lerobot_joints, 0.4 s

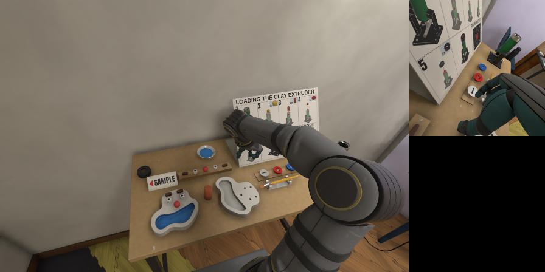R joints 81 25 82 110 -58 72 124, 444 -148 127, 20 14 -97, -15 -97 -17, 33, tips 13 8 104, 12 71 105, 5 37 62. Torso joints 455. Base. Camera 21 136 637, 74 -20 -64, -27 -96 0
{"j1.pos": 80.9, "j2.pos": 25.3, "j3.pos": 81.8, "j4.pos": 110.1, "j5.pos": -57.5, "j6.pos": 72.3, "j7.pos": 124.3, "grip.pos": 41, "thumb_x.pos": 12.7, "thumb_y.pos": 7.8, "thumb_z.pos": 104.2, "index_x.pos": 12.2, "index_y.pos": 70.6, "index_z.pos": 104.9, "middle_x.pos": 5.2, "middle_y.pos": 36.5, "middle_z.pos": 62.1, "t1.pos": 455.1, "forward.pos": 0.0, "left.pos": 0.0, "turn_left.pos": 0.0}

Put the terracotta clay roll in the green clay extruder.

{"j1.pos": 89.1, "j2.pos": 25.6, "j3.pos": 113.2, "j4.pos": 132.3, "j5.pos": -64.1, "j6.pos": 74.6, "j7.pos": 148.5, "grip.pos": 41, "thumb_x.pos": 12.8, "thumb_y.pos": 7.9, "thumb_z.pos": 104.2, "index_x.pos": 12.3, "index_y.pos": 70.8, "index_z.pos": 104.9, "middle_x.pos": 5.3, "middle_y.pos": 36.8, "middle_z.pos": 61.8, "t1.pos": 454.8, "forward.pos": 0.1, "left.pos": -0.1, "turn_left.pos": 0.0}
